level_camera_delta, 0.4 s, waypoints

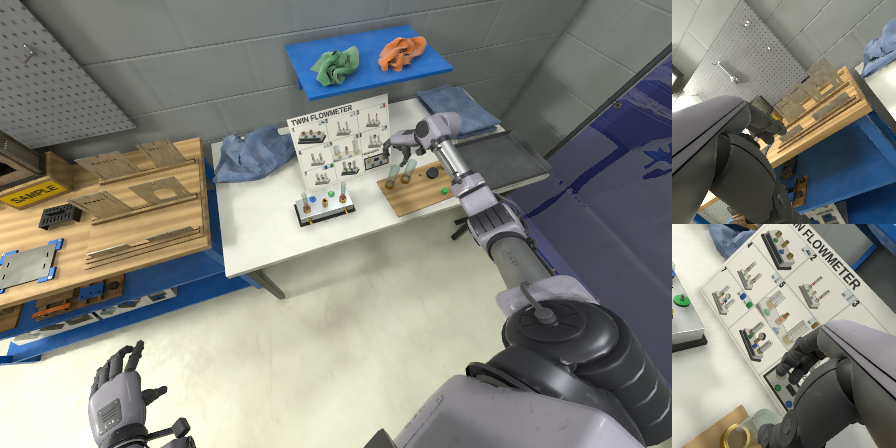R 221 634 612, -2 100 0, -75 -2 66, 52, tips 15 13 124, 24 80 125, 5 81 125, -11 40 66, -27 38 59. L -422 598 -54, -35 88 33, 49 47 -73, 96, tips 15 12 123, 26 -105 124, 5 -106 125, -16 -106 122, -40 -102 103. Base. Head -39 62. Camera 1614, 0 88 47, 100 0 0

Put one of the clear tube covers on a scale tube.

R517539506500500498501t500501500i500500500m500499500r500500500l500500500 L500500500500500500500
